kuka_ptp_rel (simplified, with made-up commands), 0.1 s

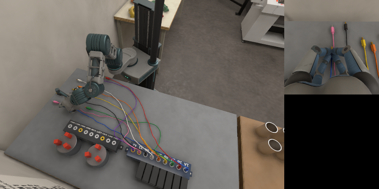R joints -11 -25 30 103 58 40 -164, 626 41 43, 26 -62 -74, -86 21 -47, 9, tips 0 -13 157, 13 0 157, 0 15 159, -15 0 159. Torso joints 514. Base. Camera 644 662 806, -42 -36 -83, -67 74 2

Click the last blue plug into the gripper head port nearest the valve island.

PTP_REL {A1 -0.20, A2 0.15, A3 -0.60, A4 -0.63, A5 0.97, A6 0.64, A7 -1.41}
GRIP(0.0)
